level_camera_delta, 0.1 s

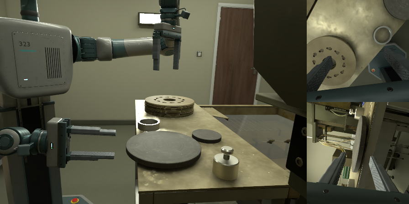R -116 247 530, 99 8 13, -8 100 -4, 58. L 56 38 841, 0 100 0, -63 0 -77, 128. Camera 272, 1 22 98, 100 -2 0

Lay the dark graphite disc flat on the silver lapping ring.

R499510503504504492500 L500500500500500500500
